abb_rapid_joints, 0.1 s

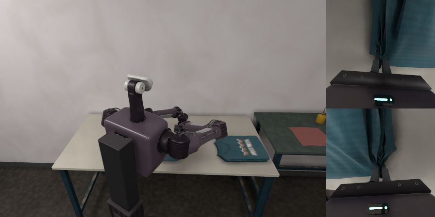R joints 82 20 -112 93 -58 -4 131, 428 -19 22, -3 16 -99, 50 -85 -15, 8. L joints 65 -7 -36 13 -61 -66 -70, 626 90 21, 0 16 -99, -51 85 14, 8. Torso joints 768. Base. Camera -603 -611 1123, 71 49 -50, 56 -83 -3
T_ROB_R: MoveAbsJ [82.2,20.1,-111.9,92.6,-57.6,-4.4,131.2], vmax, fine, tool0;
T_ROB_R: g_MoveTo 7.6;
T_ROB_L: MoveAbsJ [64.8,-6.9,-36.0,12.8,-60.7,-65.7,-70.0], vmax, fine, tool0;
T_ROB_L: g_MoveTo 7.6;
Set_torso [767.8];
Set_base [0.0,0.0,0.0];

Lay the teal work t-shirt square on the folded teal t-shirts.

T_ROB_R: MoveAbsJ [82.1,20.3,-112.1,93.2,-57.7,-5.4,132.0], vmax, fine, tool0;
T_ROB_R: g_MoveTo 4.1;
T_ROB_L: MoveAbsJ [64.0,-6.1,-36.7,14.6,-62.2,-65.1,-67.7], vmax, fine, tool0;
T_ROB_L: g_MoveTo 5.0;
